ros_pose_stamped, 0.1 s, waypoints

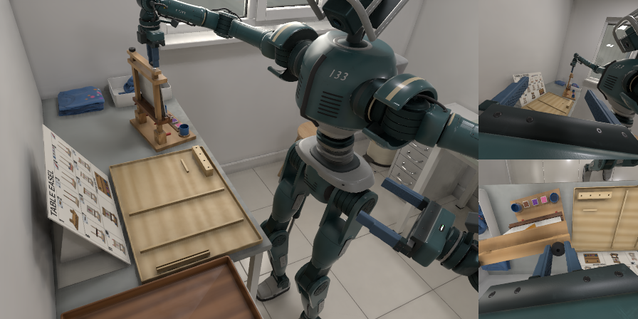R 400 -549 366, 0 0 -100, -11 99 0, 24. L 301 380 443, 34 -93 14, -94 -35 0, 110. Base. Camera 775 634 876, -43 -66 -61, -86 51 6
right_pose: {position: {x: 0.4000, y: -0.5491, z: 0.3664}, orientation: {x: 0.056, y: -0.998, z: -0.001, w: 0.001}}
right_gripper: {position: 0.0240}
left_pose: {position: {x: 0.3014, y: 0.3801, z: 0.4426}, orientation: {x: 0.539, y: -0.375, z: 0.619, w: 0.430}}
left_gripper: {position: 0.1100}
base: {forward: 0.0000, left: 0.0000, turn_left: 0.000}

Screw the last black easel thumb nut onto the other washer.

right_pose: {position: {x: 0.4000, y: -0.5491, z: 0.3656}, orientation: {x: 0.053, y: -0.999, z: 0.002, w: -0.001}}
right_gripper: {position: 0.0000}
left_pose: {position: {x: 0.3016, y: 0.3801, z: 0.4430}, orientation: {x: 0.538, y: -0.378, z: 0.617, w: 0.433}}
base: {forward: 0.0001, left: -0.0003, turn_left: 0.000}
